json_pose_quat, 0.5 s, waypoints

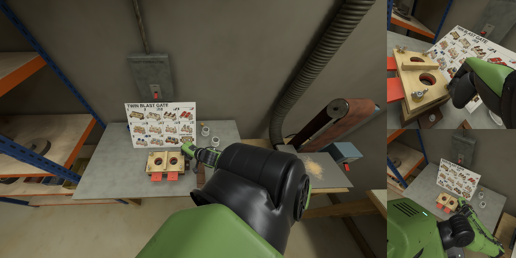R 380 -288 92, 35 8 -93, 93 -12 34, 0, tips 21 44 80, 17 49 125, 6 43 75, -10 40 66. Base. Head -49 52. Camera 100 -58 778, 41 -47 -78, -75 -66 0
{"arm": {"position": [0.380, -0.288, 0.092], "rotation": [0.088, 0.732, 0.657, 0.159], "gripper": 0.000, "thumb": [0.021, 0.044, 0.080], "index": [0.017, 0.049, 0.125], "middle": [0.006, 0.043, 0.075], "ring": [-0.010, 0.040, 0.066]}, "base": [0.000, 0.000, 0.000], "head": [-0.849, 0.900]}

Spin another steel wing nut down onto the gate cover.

{"arm": {"position": [0.396, -0.274, 0.092], "rotation": [0.097, 0.736, 0.651, 0.158], "thumb": [0.022, 0.045, 0.081], "index": [0.017, 0.047, 0.124]}, "base": [0.000, 0.000, 0.001]}
